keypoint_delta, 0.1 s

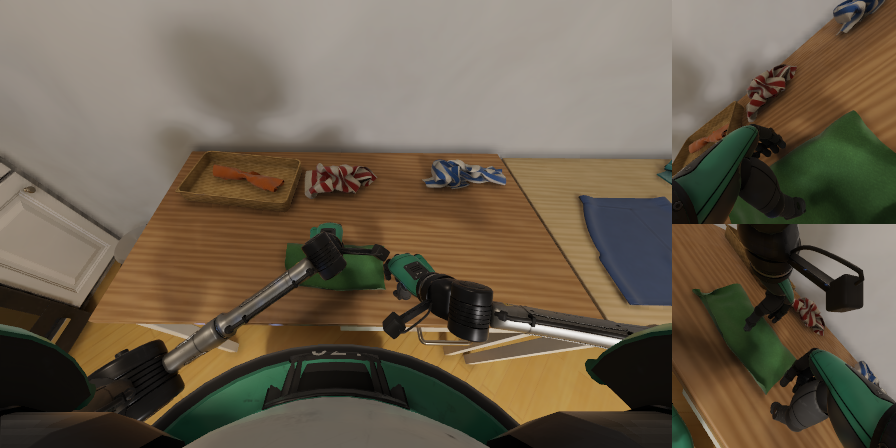R 132 507 189, -1 100 6, -34 -6 94, 13, tips 15 27 124, 15 67 125, 6 43 74, -10 40 66, -21 40 59. L -4 528 286, 0 100 3, 0 3 -100, 76, tips 15 -2 124, 21 -92 125, 4 -92 125, -12 -93 122, -27 -93 108. Base. Head 0 52. Camera 1380, 0 81 58, 100 0 0

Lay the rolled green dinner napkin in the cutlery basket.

R500500500499500504502500496t500500500i500500500m500500500l500500500 L500508500501500499501500499t500499500i500500500l500499500 B500500500 E500500
